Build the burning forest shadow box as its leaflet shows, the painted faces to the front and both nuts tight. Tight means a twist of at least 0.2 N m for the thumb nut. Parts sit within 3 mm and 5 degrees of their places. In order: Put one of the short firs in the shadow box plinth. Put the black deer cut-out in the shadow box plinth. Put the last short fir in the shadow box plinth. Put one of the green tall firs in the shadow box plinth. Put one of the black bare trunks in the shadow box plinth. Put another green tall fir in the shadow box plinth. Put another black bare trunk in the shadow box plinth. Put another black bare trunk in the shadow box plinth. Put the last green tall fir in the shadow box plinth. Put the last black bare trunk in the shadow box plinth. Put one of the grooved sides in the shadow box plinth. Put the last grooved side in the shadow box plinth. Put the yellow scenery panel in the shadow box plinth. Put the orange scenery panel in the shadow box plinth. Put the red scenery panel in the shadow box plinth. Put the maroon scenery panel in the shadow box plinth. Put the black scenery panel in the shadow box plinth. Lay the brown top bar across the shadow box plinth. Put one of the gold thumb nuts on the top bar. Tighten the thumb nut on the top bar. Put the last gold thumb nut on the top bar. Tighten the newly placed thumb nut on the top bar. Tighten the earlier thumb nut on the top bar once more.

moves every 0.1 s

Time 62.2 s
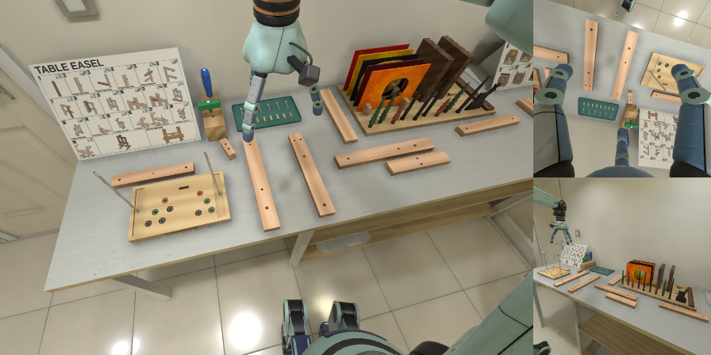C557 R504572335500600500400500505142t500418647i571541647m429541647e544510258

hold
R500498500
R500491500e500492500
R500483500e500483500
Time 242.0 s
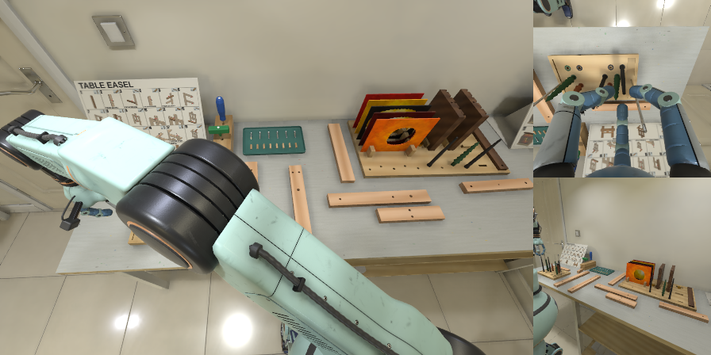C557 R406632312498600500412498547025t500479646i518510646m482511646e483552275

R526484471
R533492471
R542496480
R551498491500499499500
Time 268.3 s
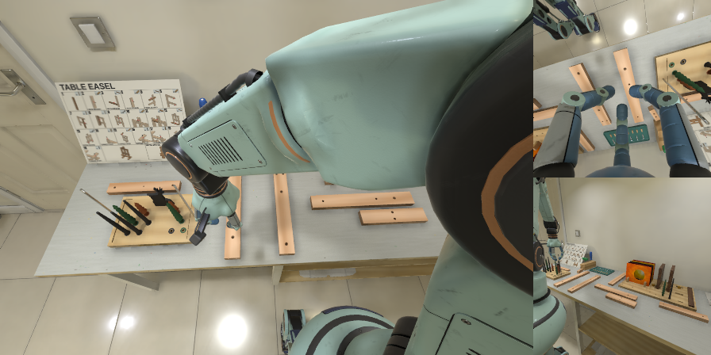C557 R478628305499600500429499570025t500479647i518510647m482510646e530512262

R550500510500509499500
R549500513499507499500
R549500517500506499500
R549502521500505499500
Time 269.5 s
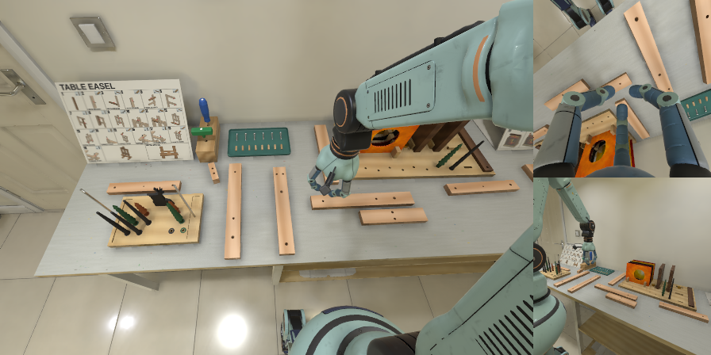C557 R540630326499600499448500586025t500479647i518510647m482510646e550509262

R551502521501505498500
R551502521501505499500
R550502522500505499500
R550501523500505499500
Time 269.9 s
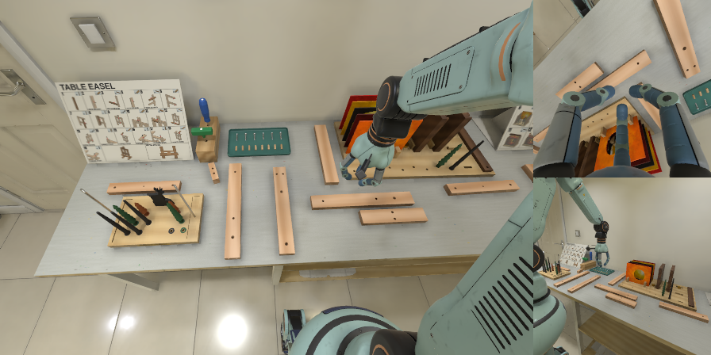C557 R565630336499600499456500590025t500479647i518510647m482510646e556512269

R550501523500505499500
R552501521500505499500
R552501520501505499500
R551500519501505499500
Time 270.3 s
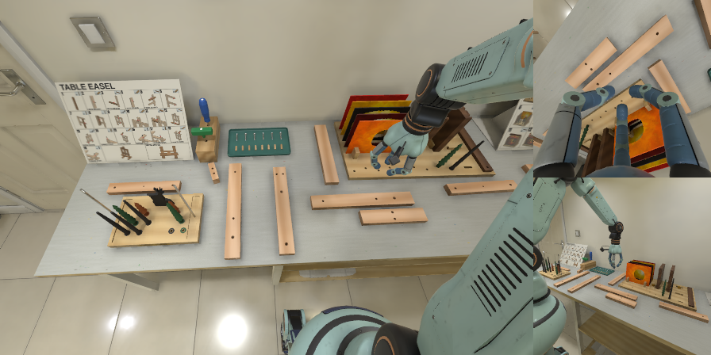C557 R585631344499600500462500593025t500479647i518510647m482510646e564516277

R549500518500505499500
R551501519500506499500
R551503520500505499500
R551504521500505499500
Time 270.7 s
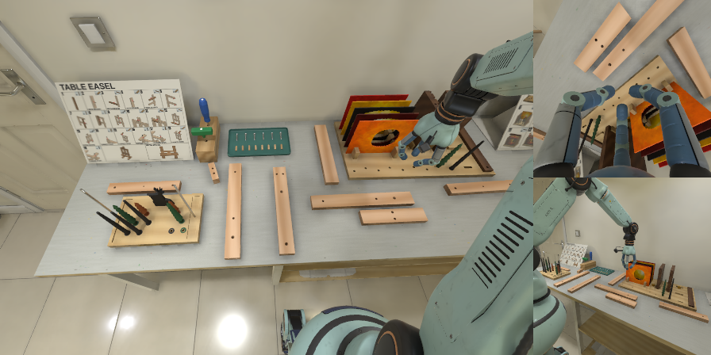C557 R609631353500600499470501596025t500479647i518510647m482510646e574523285

R549504522501505499500t500501499i498499499
R548502523501505499500t500501500i499500500
R546501523500505499500
R542502526500504499500m501500500
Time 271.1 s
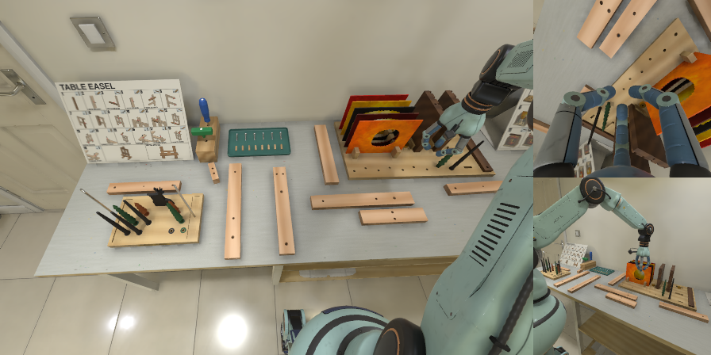C557 R630632362500600499478501597024t500480647i517510647m482510646e586535294

R536504530
R525506532501501499500
R515507530
R509505524
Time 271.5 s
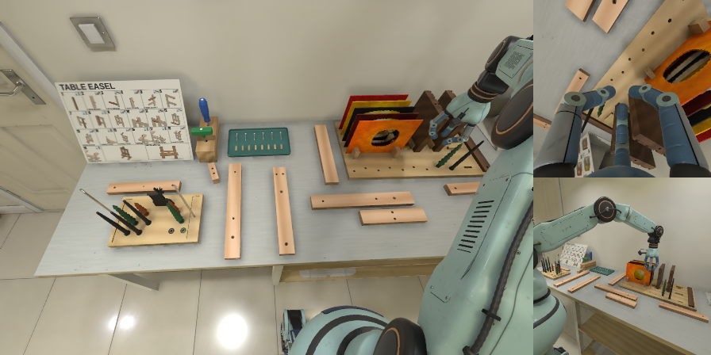C557 R640634374500600499479501598023t500480647i517510647m483510646e594551303

R506503516501500500500
R503502508
R501501502
R500500500
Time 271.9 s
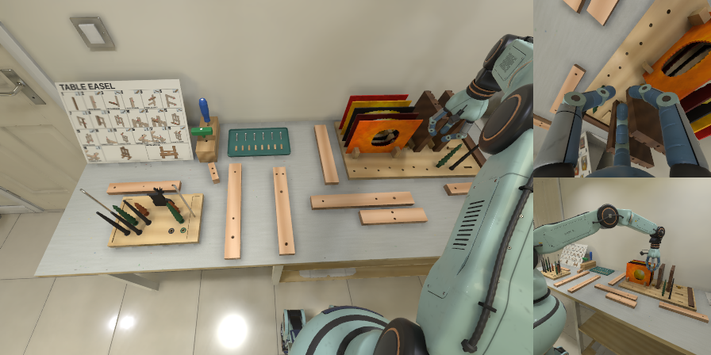C557 R641635378500600500479500598023t500480647i517510647m483510646e596558306

hold
hold
B500496500
B501489500
B502481500
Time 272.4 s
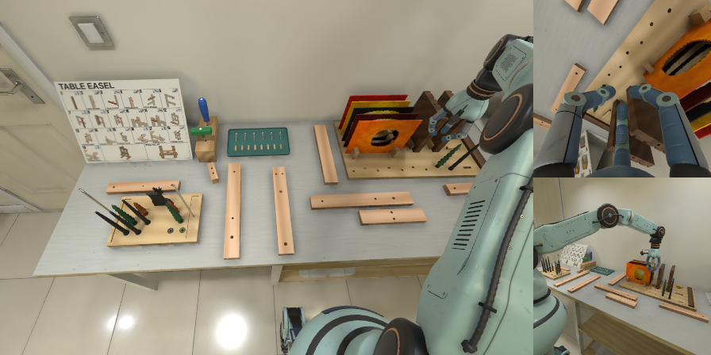C557 R642635378500600500479500598023t500480647i517510647m483510646e597557306

B503475500
B503470500
B503468500
B503468500
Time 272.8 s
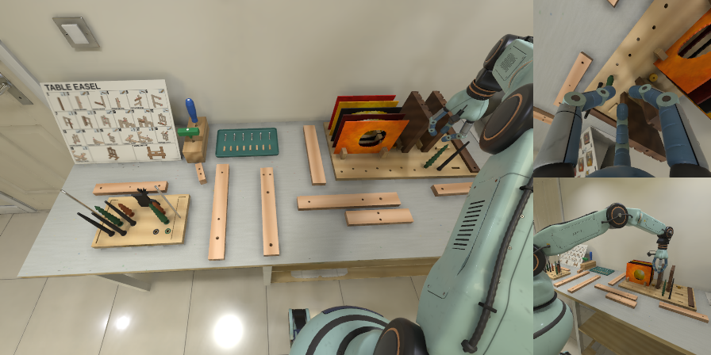C557 R642635378500600500479500598023t500480647i517510647m483510646e597557306

B503470500
B503475500
B502481500
B501489500
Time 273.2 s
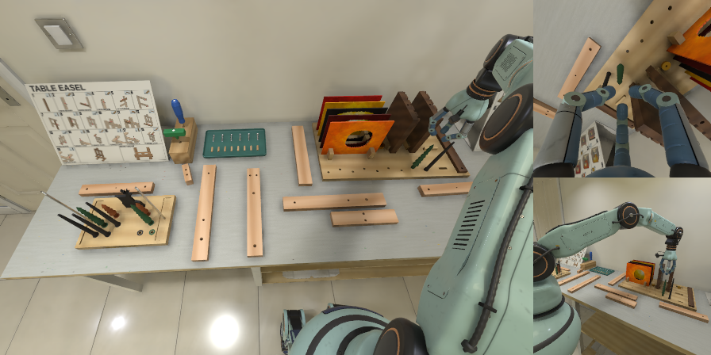C557 R641635378500600500479500598023t500480647i517510647m483510646e596557306

hold
hold
hold
hold
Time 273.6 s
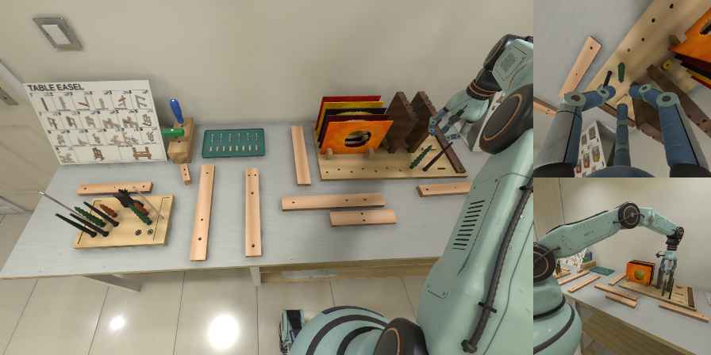C557 R642635378500600500479500598023t500480647i517510647m483510646e596557306

hold
hold
hold
hold
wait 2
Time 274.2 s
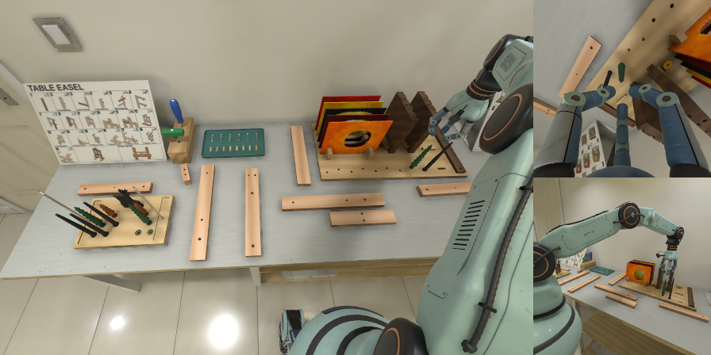C557 R641635378500600500479500598023t500480647i517510647m483510646e595557306

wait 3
R500501500
R500503499
R500506499
R500509499
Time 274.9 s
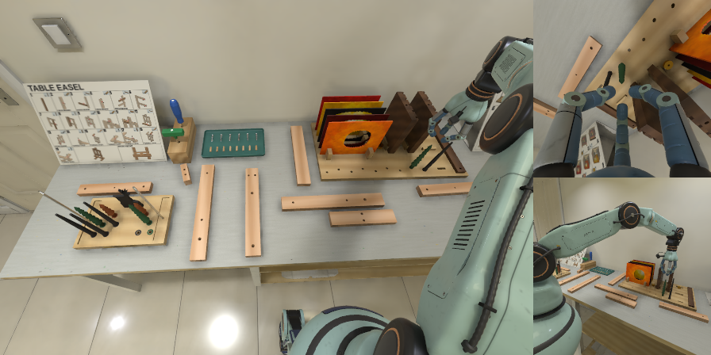C557 R641636378500600500479500598023t500480647i517510647m483510646e596557306

R500513499
R500515500
R500515500
R500515500
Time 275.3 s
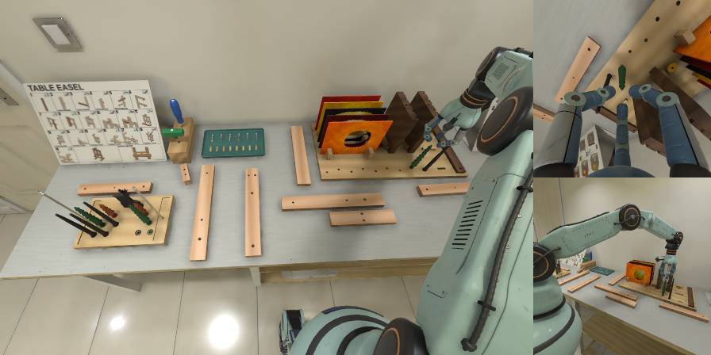C557 R641642378500600500479500598023t500480647i517510647m483510646e596559306

R499516499
R499516499
R500514500
R500511500
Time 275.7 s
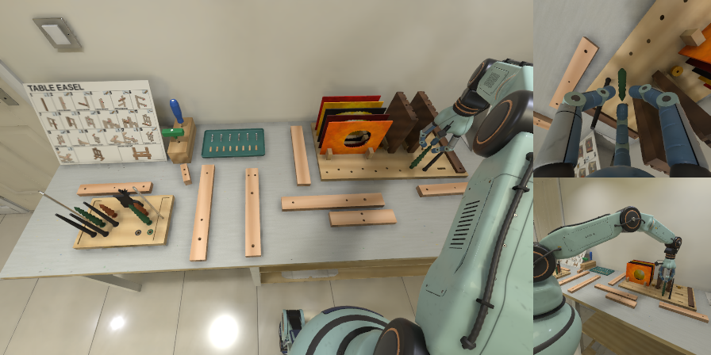C557 R641648377500600500479500598023t500480647i517510647m483510646e596561307

R500508500
R500505500
hold
hold
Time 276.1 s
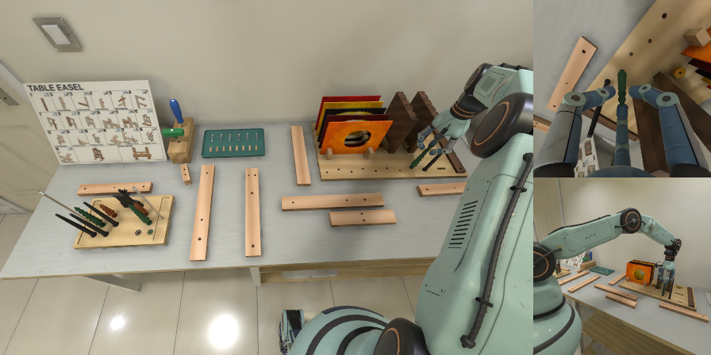C557 R641651378500600500479500598023t500480647i517510647m483510646e597562307

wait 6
R501501500t500502499i497498499m501499500
Rt500505498i493496497m505496498
Rt500505500i495497500m503498501
Rm503498501
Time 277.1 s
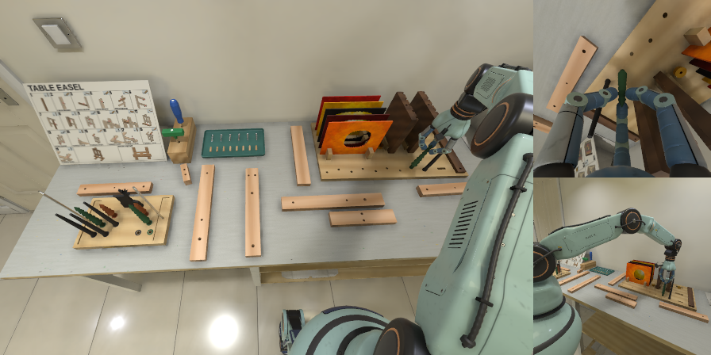C557 R641651377500600500479500598015t500484645i512507645m486508645e597562307

Rt500502501i498499501m502499501
Rt500504500i496498500m504498500
Rt500505500i496497500m505498500
Rt500505500i496497500m505498500
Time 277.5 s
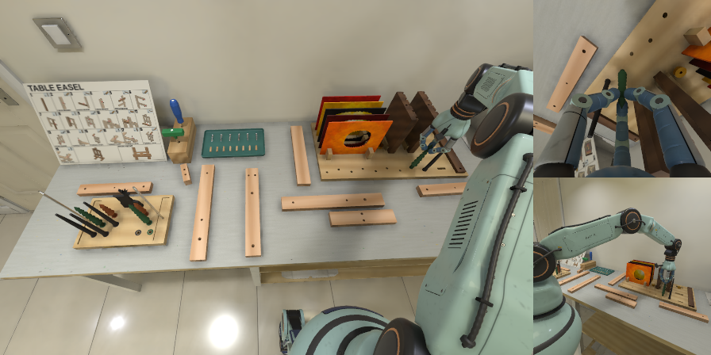C557 R641651378500600500479500598009t500488647i510506647m488507647e597562307

Rt500504497i494496496m506496496
Rt500510494i486492491m514492491
Rt500515490i479488484m520488485
Ri481489486
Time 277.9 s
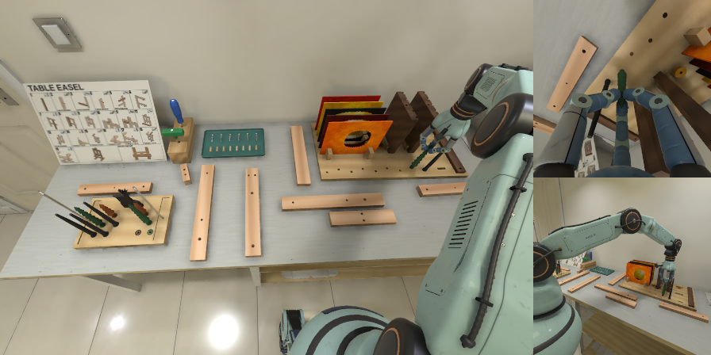C557 R641652377500600500479500598006t500489646i509505646m490506646e597562307

Rt500514492m519489487
hold
R500498500
R500496500
R500494500
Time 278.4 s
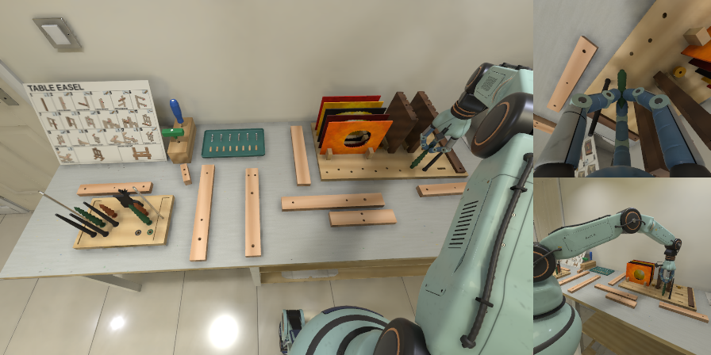C557 R641651377500600500479500598006t500489646i509505646m490506646e597562307

R500492500
R500490500
R500489500
R500490500
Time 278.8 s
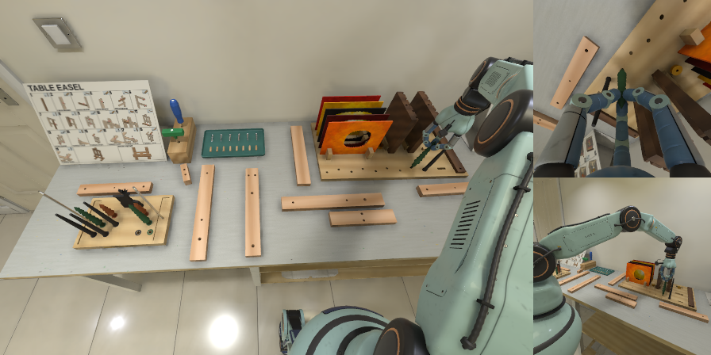C557 R641647377500600500479500598006t500489646i509505646m490506646e596560307

R501492500
R501495501
R501497501
hold
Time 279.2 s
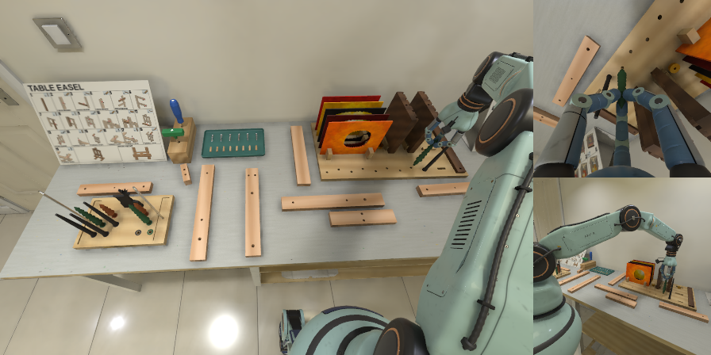C557 R642644378500600500479500598006t500489646i509505646m490506646e596560307

hold
hold
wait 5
R498497494
R496493487
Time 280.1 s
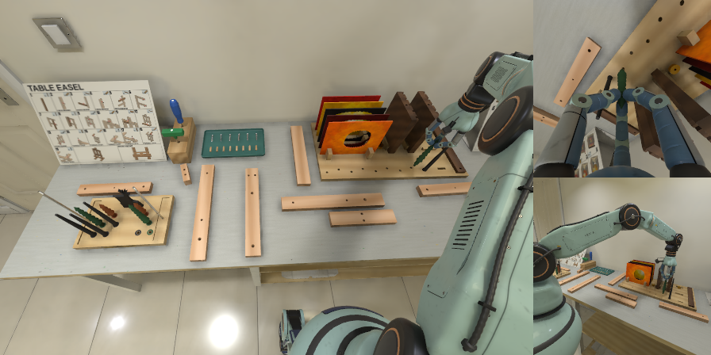C557 R641643376500600500479500598006t500489646i509505646m490506646e596559306

R494490479
R491489474
R483488469
R475490466
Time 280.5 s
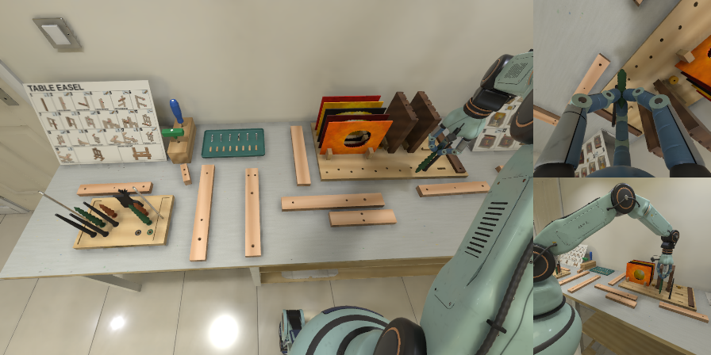C557 R637639366500600500479500598006t500489646i509505646m490506646e592544299

R467492463
R463494463
R460494466
R458494468
